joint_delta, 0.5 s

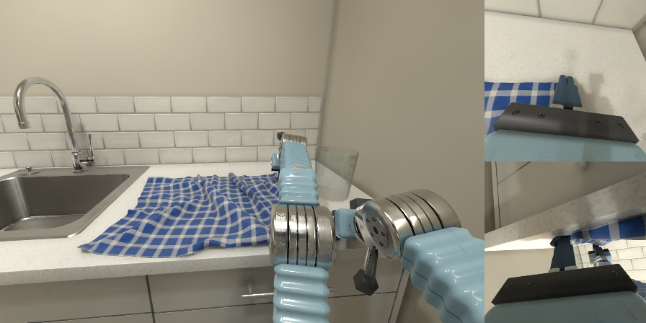R joints -63 55 38 48 -46 52 19, 244 472 931, 21 79 -57, -96 26 0, 0. L joints 36 5 -39 59 -10 47 -170, 201 843 930, 11 77 -62, 99 -14 0, 2. Torso joints 254. Camera -21 95 1204, 9 95 -29, 100 -9 0

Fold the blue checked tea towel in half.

R499504499496501507498501 L513502502477532532486498
